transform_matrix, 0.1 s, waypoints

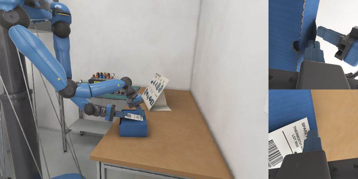R 632 23 104, 47 2 -88, 88 2 47, 0. L 531 19 95, 99 3 -16, 16 1 99, 0. Base. Camera 582 -922 507, 0 97 -25, 100 1 3
right matrix: -0.027 0.883 0.469 0.632 1.000 0.022 0.017 0.023 0.005 0.469 -0.883 0.104; gripper: 0.000
left matrix: -0.029 0.155 0.987 0.531 1.000 0.006 0.028 0.019 -0.001 0.988 -0.155 0.095; gripper: 0.000
base: 0.000 0.000 0.000

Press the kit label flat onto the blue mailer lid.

right matrix: -0.028 0.881 0.471 0.631 1.000 0.027 0.008 0.024 -0.006 0.471 -0.882 0.089
left matrix: -0.027 0.154 0.988 0.531 1.000 0.012 0.025 0.019 -0.008 0.988 -0.154 0.095
